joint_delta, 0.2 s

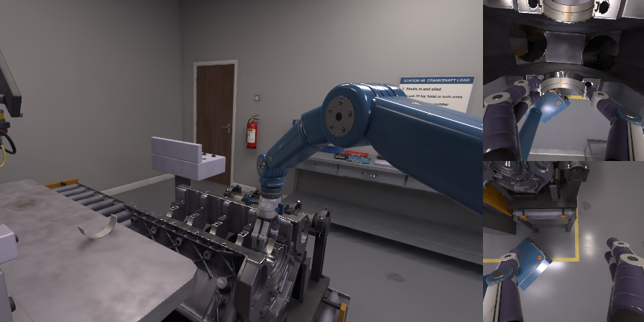R joints 170 20 113 0 -39 36, 537 -233 568, 32 30 -90, 73 -68 3, 126, tips 0 -75 146, 12 74 147, -12 74 147. L joints 113 11 55 -4 -57 128, 675 320 335, -1 -1 -100, 72 -70 -1, 67, tips 0 43 146, 12 -42 147, -12 -41 147. Torso joints 845. Camera 62 549 730, 95 -22 -23, -21 -98 5

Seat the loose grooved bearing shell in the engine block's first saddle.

R501500501500500500500 L494500508500520500485t500495500i500503500m500504499
